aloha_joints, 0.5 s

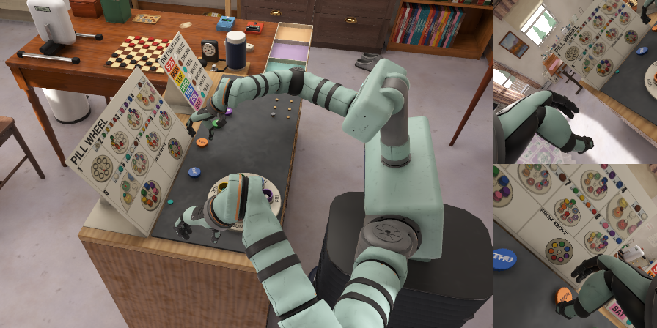R joints 93 54 -52 93 89 -106 93, 662 -150 73, 0 1 -100, 100 -8 0, 47, tips 12 9 104, 17 69 105, 3 69 105. L joints 105 99 -52 116 124 -99 73, 510 300 209, 0 0 -100, -100 7 0, 45, tips 13 -11 105, 18 -69 106, 3 -68 105. Torso joints 113. Camera 325 713 881, 15 -68 -72, -98 -22 1
[1.835, 1.733, -0.913, 2.031, 2.171, -1.728, 1.279, 0.56, 0.013, -0.011, 0.105, 0.018, -0.069, 0.106, 0.003, -0.068, 0.105, 1.627, 0.934, -0.906, 1.624, 1.558, -1.843, 1.621, 0.58, 0.012, 0.009, 0.104, 0.017, 0.069, 0.105, 0.003, 0.069, 0.105, 0.113]

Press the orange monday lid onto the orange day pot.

[1.835, 1.733, -0.913, 2.031, 2.171, -1.728, 1.279, 0.57, 0.013, -0.010, 0.105, 0.018, -0.069, 0.106, 0.003, -0.069, 0.106, 1.579, 0.929, -0.922, 1.586, 1.475, -1.800, 1.625, 0.59, 0.012, 0.009, 0.104, 0.017, 0.069, 0.105, 0.003, 0.069, 0.105, 0.113]
